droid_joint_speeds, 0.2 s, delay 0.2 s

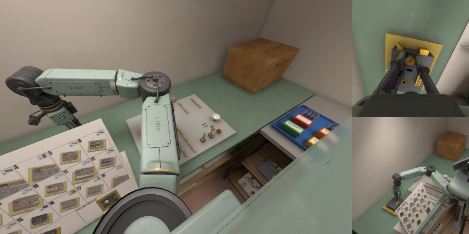R joints 31 99 -83 97 -80 96 -34, 718 166 82, 1 0 -100, -98 -20 0, 23. Torso joints 605. Base. Head -30 48. Camera 224 -39 533, 58 -34 -74, -50 -87 0

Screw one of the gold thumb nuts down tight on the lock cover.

[0.00, 0.03, -0.03, 0.00, 0.03, -0.03, 0.83, 0.86, 0.002, 0.000, 0.000, 0.00, 0.00, 0.00]
